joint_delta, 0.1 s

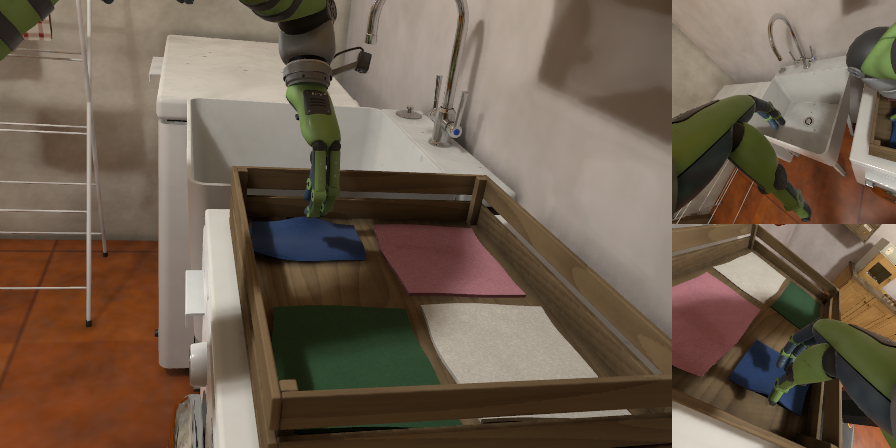R joints -7 37 -12 78 -36 90 141, 634 -382 71, 6 6 -100, -69 -72 -9, 38, tips 15 15 147, 23 67 144, 6 67 144. L joints -47 31 -2 75 -42 65 54, 594 -101 302, 0 0 -100, -100 0 0, 118, tips 15 27 141, 23 -110 144, 6 -110 144. Torso joints 358. Camera -60 -827 414, 79 46 -42, 54 -83 11

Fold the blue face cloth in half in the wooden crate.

R481465498484500551480503t500498500i500501500m500501500
